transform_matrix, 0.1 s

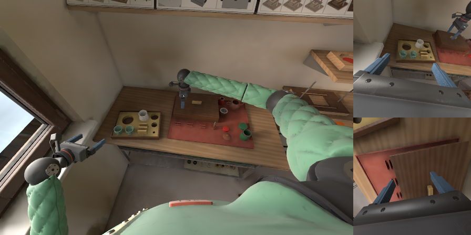R 802 -218 148, 0 0 -100, 96 -29 0, 93. L 532 295 286, 78 -37 -50, -43 -90 0, 110. Base. Head -13 52. Camera 134 -18 866, 59 -14 -79, -22 -97 0
right matrix: 0.285 0.958 0.001 0.802 0.958 -0.285 0.003 -0.218 0.003 0.000 -1.000 0.148; gripper: 0.093
left matrix: 0.454 -0.434 0.778 0.532 -0.219 -0.901 -0.375 0.295 0.864 0.000 -0.504 0.286; gripper: 0.110
base: 0.000 0.000 0.000
head: -0.226 0.909

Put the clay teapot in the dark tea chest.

right matrix: 0.292 0.956 0.000 0.798 0.956 -0.292 0.004 -0.272 0.004 -0.002 -1.000 0.149
head: -0.224 0.908
